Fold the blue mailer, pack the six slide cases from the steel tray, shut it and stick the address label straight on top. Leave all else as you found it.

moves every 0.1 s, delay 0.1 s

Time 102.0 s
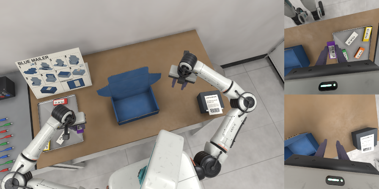C569 R554760363500600500596500470040e615713324 L425771310500600500403499477033e385716245

L553496526501499499500
L554498526501498499500
L554499526e532489543
L555500527500499500500e536489541
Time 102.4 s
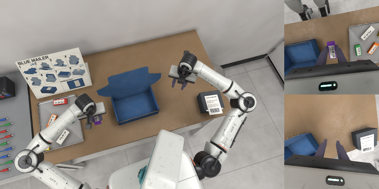C569 R554760363500600500596500470040e615713324 L448769321500600500403500474033e395712264

L555500527e539492539
L554501526501498499500e541496536
L554500527e544497532
L554501527501499499500
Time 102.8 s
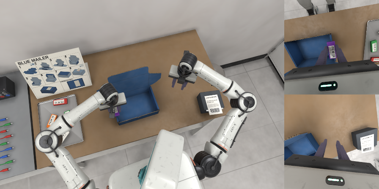C569 R554760363500600500596500470040e615713324 L472769332500600499404499472033e413708282

L554501527501499500500
L554501527
L552503526501499500500
L544510522
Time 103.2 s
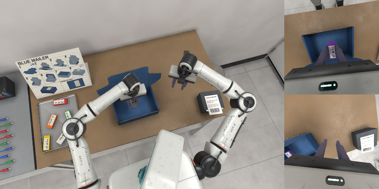C569 R554760363500600500596500470040e615713324 L496770344499600499404499471033e436708294

L533520517502499499500
L518532511502499499500
L506541506
L501543502
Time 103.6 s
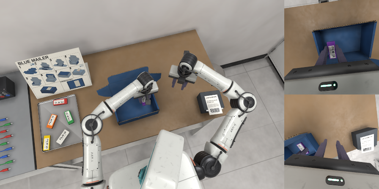C569 R554760363500600500596500470040e615713324 L508780350500600500405500469033e452713299

L500539501
L499529500
L499518500
L499508500
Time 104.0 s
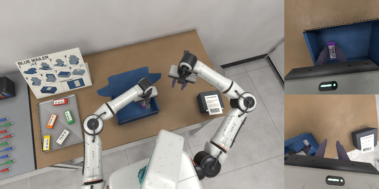C569 R554760363500600500596500470040e615713324 L508795350500600500405500470033e452722300

hold
hold
L500500501500500500500
hold
hold
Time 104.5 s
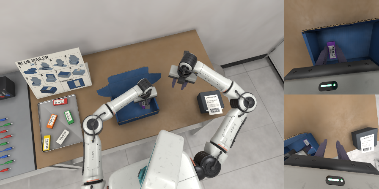C569 R554760363500600500596500470040e615713324 L508795350501600500405501470033e451722300

hold
L500501500500500500515
R500500500
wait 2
L500500500
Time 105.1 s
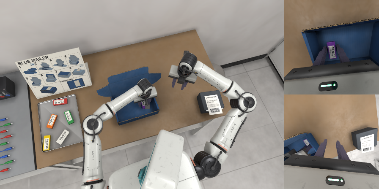C569 R554760363500600500596500470040e615713324 L508796350501600500405501470048e451722300

hold
L500498500
L499480500500500501500
L499456500
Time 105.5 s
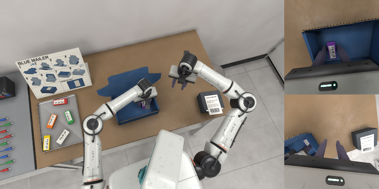C569 R554760363500600500596500470040e615713324 L508795350500600500405501470048e451722300

L496446498500498500500
L489450494500495500500
L474464488499488500500
L460480483499482500500
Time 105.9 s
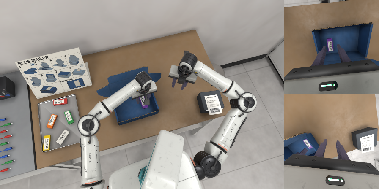C569 R554760363500600500596500470040e615713324 L505773348500600501407500464048e450712298

L449491479499477500500
L444497476499474500500
L442500474499473500500e445494473
L441500474499473500500
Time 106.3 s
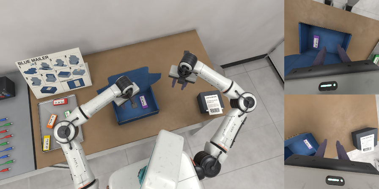C569 R554760363500600500596500470040e615713324 L482769339500600501425501434048e428708291

L442500474499473500500
L442501474499473500500
L444500476499472501500
L446500477499472501500e467501462
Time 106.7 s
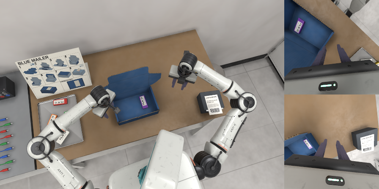C569 R554760363500600500596500470040e615713324 L457769328500600501457501410048e406707276

L449501478499471500500e471501461
L451501478499470500500
L453501479499469500500
L455501480499468500500
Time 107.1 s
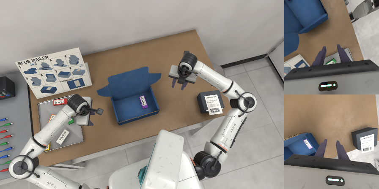C569 R554760363500600500596500470040e615713324 L435769318500600501500501400048e393708259

L456501481499468501500
L457501482499468501500
L457501482499468500500
L457501481500468500500e491506467
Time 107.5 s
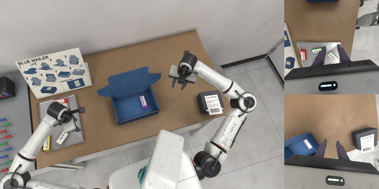C569 R554760363500600500596500470040e615713324 L416769310500600500547500412048e386712244

L459503481500469501500
L462506483500471501500
L469514487499477500500
L477523491499484500500
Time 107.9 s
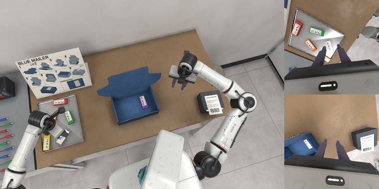C569 R554760363500600500596500470040e615713324 L399771302500600500581500442048e382716231

L487531495500490501500
L495534498
L499525499
L500513500500500500500
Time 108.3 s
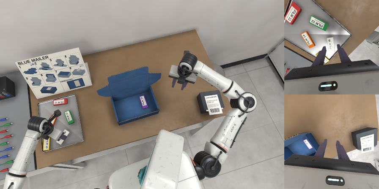C569 R554760363500600500596500470040e615713324 L394785300500600500588500452048e381721227

hold
L500501500
hold
hold
L499500505500492500490
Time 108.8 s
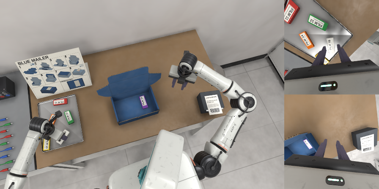C569 R554760363500600500596500470040e615713324 L394786300500600500588500452048e381722226

L497500511500485500500
L497499513500482500500
L497499512500481500500
L496500512500482500500e502494511
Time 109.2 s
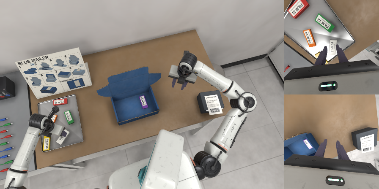C569 R554760363500600500596500470040e615713324 L393786305500600500596500472038e381721230

L496501513500482500500
L497500513500482501500
L497500512500482501500
L496499512501482500500
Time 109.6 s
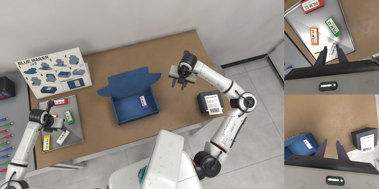C569 R554760363500600500596500470040e615713324 L392786310500600499600500500038e382719235

L496500513501482500500
L497500513500482500500
L497500512500482500500
L497500512500481500500
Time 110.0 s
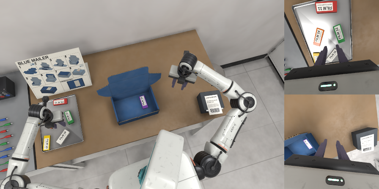C569 R554760363500600500596500470040e615713324 L390786316500600500596500527038e383718240

L496500512500481501500
L496500513500482501500
L496500513501482500500e504495511
L497500512501482500500
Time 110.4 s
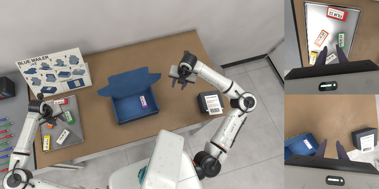C569 R554760363500600500596500470040e615713324 L389786321500600499585500553038e385718246

L497500512500482500500
L497502512500483500500
L497504510500485500500
L498510506500491500500
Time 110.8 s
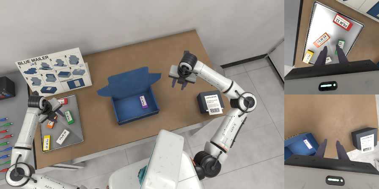C569 R554760363500600500596500470040e615713324 L387787326501600500568500573038e387716251

L499516503500496501500
L500521501500498501500
L500521501
L500513500
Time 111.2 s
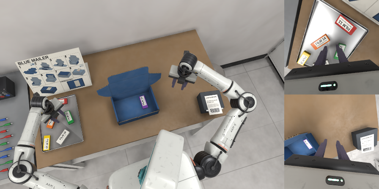C569 R554760363500600500596500470040e615713324 L387793327500600500562500578037e387719253

hold
hold
hold
L500497498498502501510
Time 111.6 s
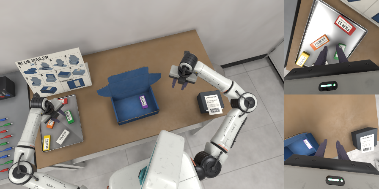C569 R554760363500600500596500470040e615713324 L387794328501600501562498578038e387719252

L503485498498505501500
L515480502500514501500
L525485503500523500500
L526492504499525500500
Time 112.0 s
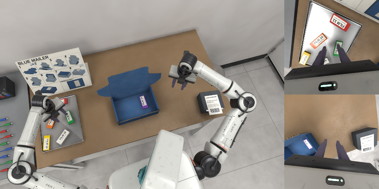C569 R554760363500600500596500470040e615713324 L391788328500600501573500568048e387717252

L522495504499521500500
L514497502500513500500
L506499501500506500500
L502500500
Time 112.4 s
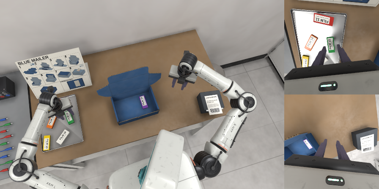C569 R554760363500600500596500470040e615713324 L399786329500600500589500546048e389716255

Le501496500
L500500500
hold
L499502500
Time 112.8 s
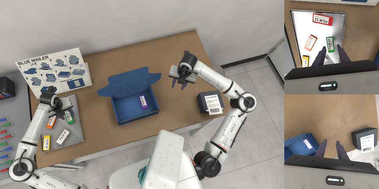C569 R554760363500600500596500470040e615713324 L400786329500600500589500546048e389715255

L498513500500501500500
L496523500500502500500
L496524500
L498518500
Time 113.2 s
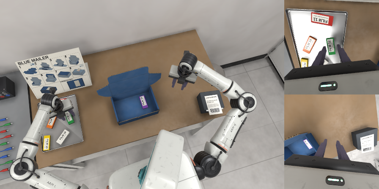C569 R554760363500600500596500470040e615713324 L398793329500600499590500544048e389717256

L500509500
hold
L500500500
hold
L500500500500500500480
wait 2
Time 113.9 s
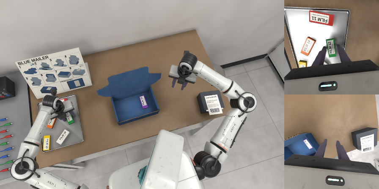C569 R554760363500600500596500470040e615713324 L398796329500600500590500544048e388719256

hold
hold
hold
L500497500
L500480500500500500492
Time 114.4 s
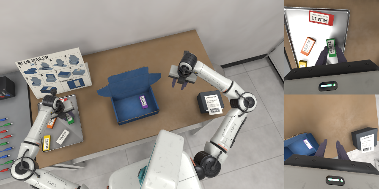C569 R554760363500600500596500470040e615713324 L398796329500600500590500544033e388719256

L501463500500501500500
L503458500500503500500
L505462500500507500500
L508469500500512500500
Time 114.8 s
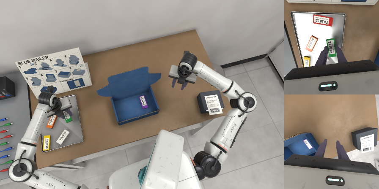C569 R554760363500600500596500470040e615713324 L399783329500600500590500543033e389715255

L511475499500516500500
L515483499499521500500
L518488500500525500500e504492503
L520494499500529500500
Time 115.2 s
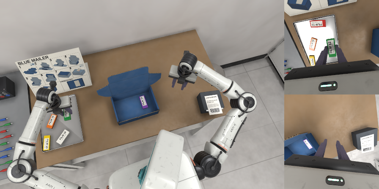C569 R554760363500600500596500470040e615713324 L403772329500600500598500520033e390711255

L521497499500531500500
L522499499499532499500
L523500499499532499500
L523499499500532499500
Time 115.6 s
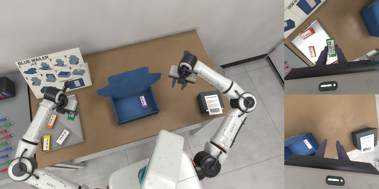C569 R554760363500600500596500470040e615713324 L412770329500600500597500474033e391710257

L522499499500532500500
L522499499500532500500
L522499499500532500500e504497506
L522498499500532499500e504496505
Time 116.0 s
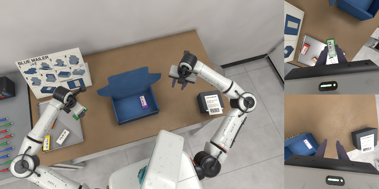C569 R554760363500600500596500470040e615713324 L422770328500600500573500432033e393710260

L522498499500532499500
L523499499500533500500
L523499499500533500500
L524499500500532500500
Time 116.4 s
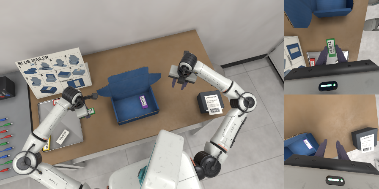C569 R554760363500600500596500470040e615713324 L432769328500600500532500405033e395709263

L527499502500532500500
L531500506500532500500
L536500509500532500500
L541500513500532499500e524496526
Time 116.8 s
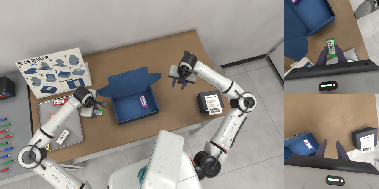C569 R554760363500600500596500470040e615713324 L444769329500600500484500401033e399710269

L546500516500532499500
L550500520500533500500
L554501523501533500500
L556501524501532499500
